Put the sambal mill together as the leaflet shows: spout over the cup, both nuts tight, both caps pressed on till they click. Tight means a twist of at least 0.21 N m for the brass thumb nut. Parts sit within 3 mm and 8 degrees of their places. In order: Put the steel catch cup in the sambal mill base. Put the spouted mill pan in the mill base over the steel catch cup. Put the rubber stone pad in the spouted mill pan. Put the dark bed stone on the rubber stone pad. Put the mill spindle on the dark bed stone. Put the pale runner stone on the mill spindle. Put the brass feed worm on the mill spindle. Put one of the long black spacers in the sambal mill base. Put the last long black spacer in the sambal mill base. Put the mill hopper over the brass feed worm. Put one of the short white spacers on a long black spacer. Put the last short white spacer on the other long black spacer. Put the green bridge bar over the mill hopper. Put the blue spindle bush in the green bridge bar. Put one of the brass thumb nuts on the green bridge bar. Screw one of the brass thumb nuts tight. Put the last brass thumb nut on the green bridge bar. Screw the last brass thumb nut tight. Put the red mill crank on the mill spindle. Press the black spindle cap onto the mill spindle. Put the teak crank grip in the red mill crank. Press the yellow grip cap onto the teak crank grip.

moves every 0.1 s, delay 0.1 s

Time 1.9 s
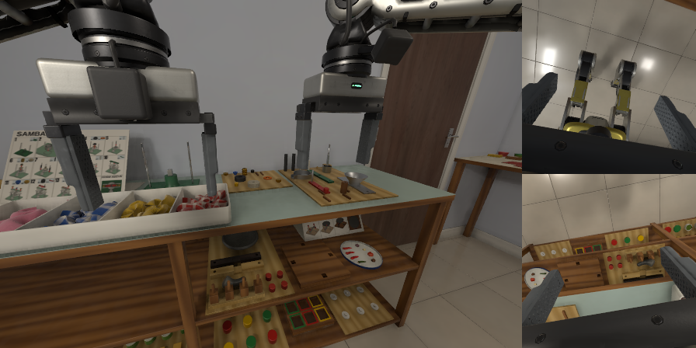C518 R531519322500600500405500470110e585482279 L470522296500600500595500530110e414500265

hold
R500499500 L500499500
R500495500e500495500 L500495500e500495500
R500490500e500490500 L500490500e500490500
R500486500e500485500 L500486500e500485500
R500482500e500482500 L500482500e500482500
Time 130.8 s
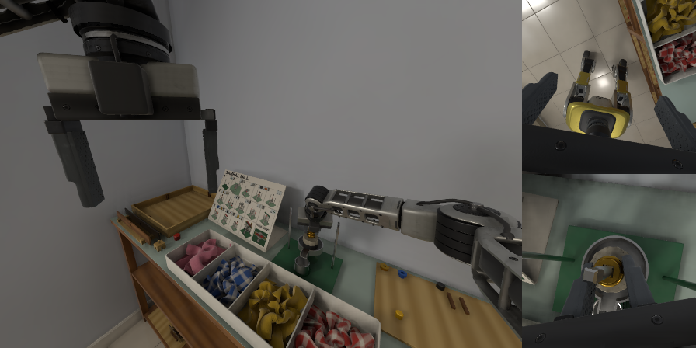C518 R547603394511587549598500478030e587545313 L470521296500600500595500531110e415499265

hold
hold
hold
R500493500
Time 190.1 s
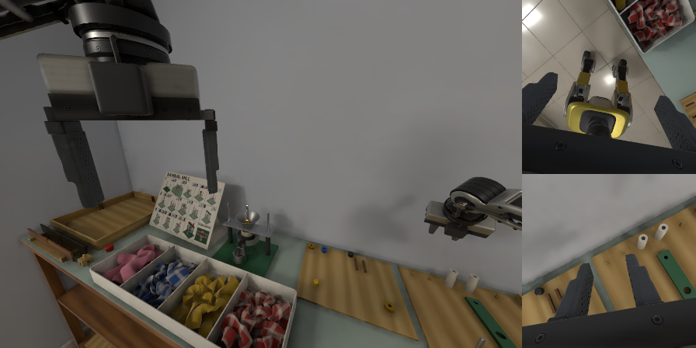C518 R635581362538579548578500438038e625540265 L470521296500600500595500531110e415500265

R507509502
R516519504
R523529505
R527535506500499500500
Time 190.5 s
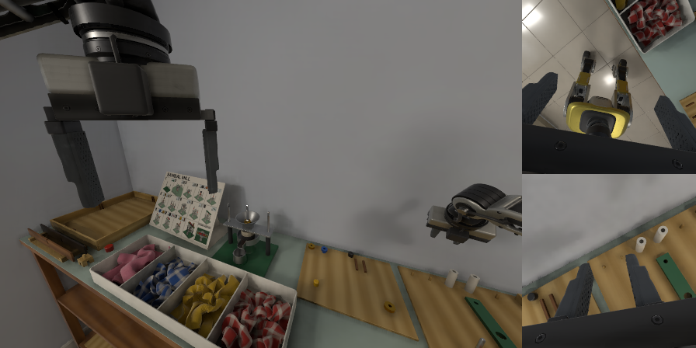C518 R639587364538579548578500438038e625540265 L470521296500600500595500530110e415500265

R530537506
R530536506
R524530506
R518523505
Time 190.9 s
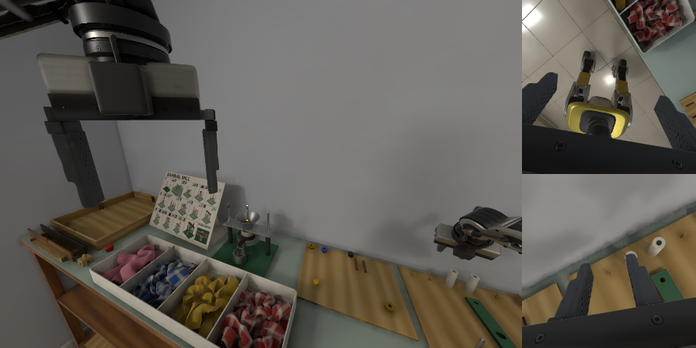C518 R652603366538579548578500438038e624541270 L470521296500600500595500530110e414500265

R513517503
R510511502
R505506500500499500500
R501502500
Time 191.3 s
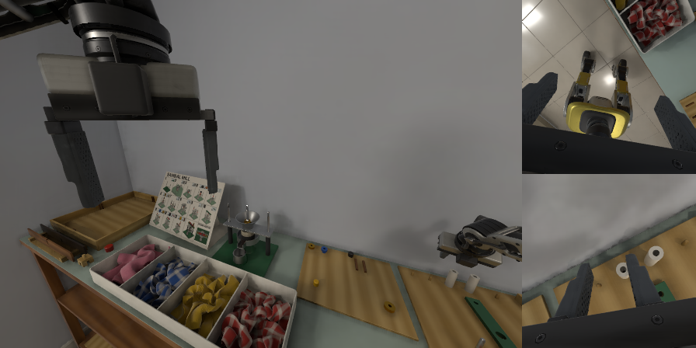C518 R657610368538579548579500438038e622543274 L470521296500600500595500531110e414500265

hold
hold
R505509498
R510519496
R508524497
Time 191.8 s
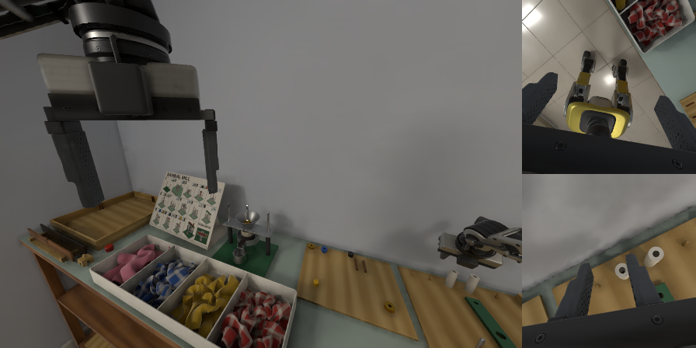C518 R658612368537579549579500439038e622543275 L470521296500600500595500531110e415500265

R503523499501500499500
R501519500
R500515499
R500511500
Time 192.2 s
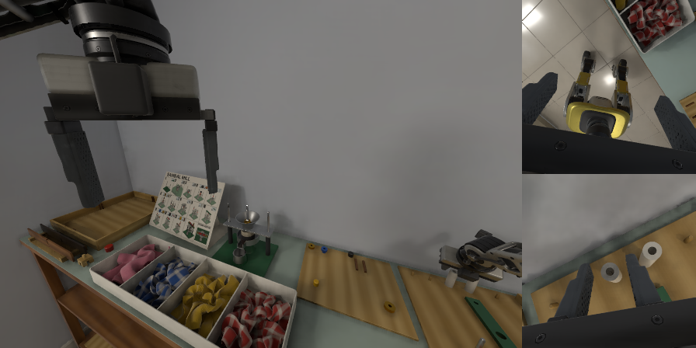C518 R660621367538578549579500439038e620546278 L470521296500600500595500530110e415500265

R500507500
R500504500
hold
R500500500
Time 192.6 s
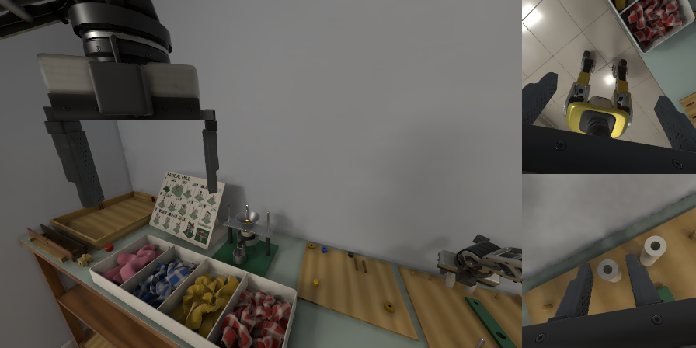C518 R660625367538578549579500439038e619547280 L470521296500600500595500530110e415500265

hold
R500500500500500500462
hold
hold
hold
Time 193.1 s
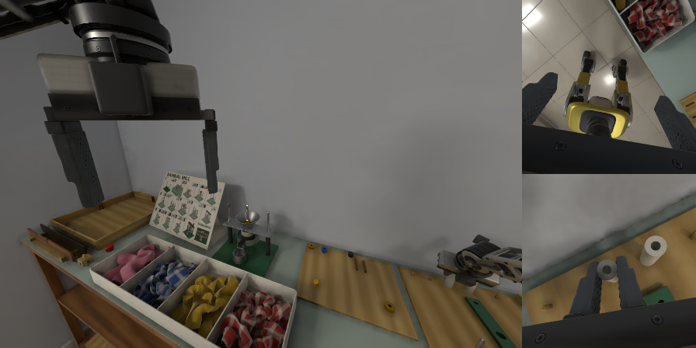C518 R660625367538578549579500439018e619547280 L470521296500600500595500531110e415500265

R500498500
R500487500
R498475500
R488468501500498500500
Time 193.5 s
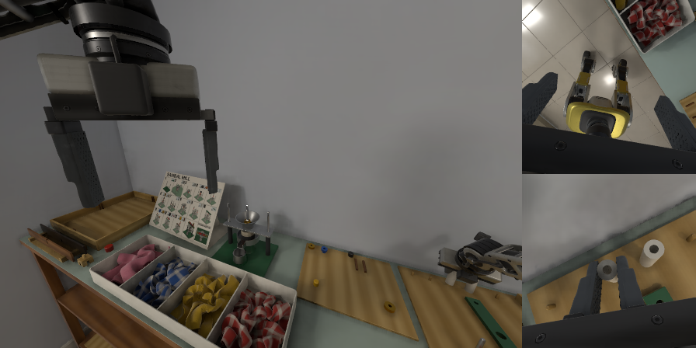C518 R660621367538578549579500439018e620546279 L470521296500600500595500531110e414500265

R476467503500497500500
R463474506500496500500
R453483508499495500500
R448486508500495501500
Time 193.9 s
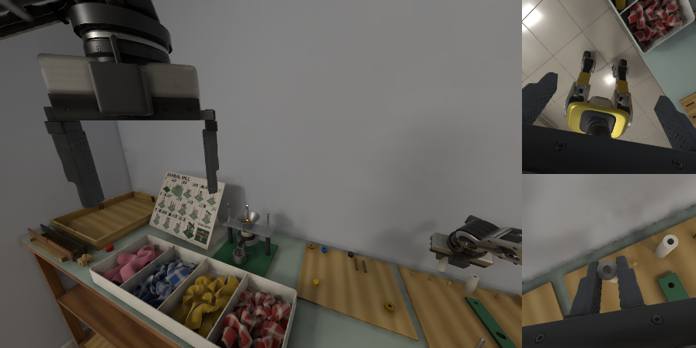C518 R647609368535578551582500443018e623543272 L470521296500600500595500531110e415500265

R446486508500495501500
R447487507500495500500
R447487507500494500500
R448486507500494500500
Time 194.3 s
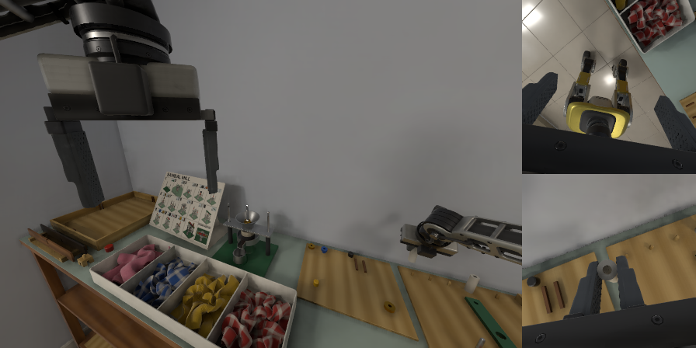C518 R624602371531578554586500450018e623542273 L470521296500600500595500531110e415500265

R447486508500495500500
R447486508500495500500
R447485508500495500500e490499521 Le500500500
R448486508499495501500
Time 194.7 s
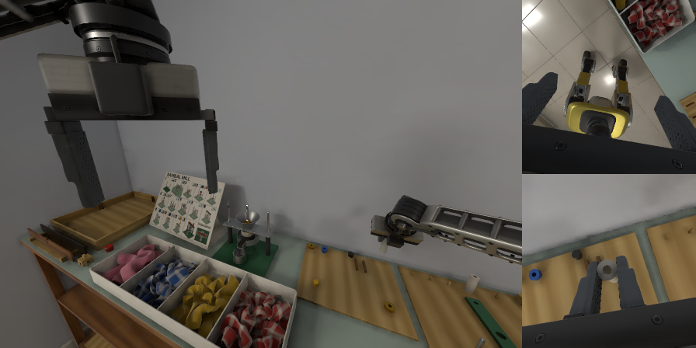C518 R600596374527578556590500457018e620543279 L470521296500600500595500530110e415500265

R448485508500495500500
R448487507500495500500
R448487508500494500500
R448486508500494500500
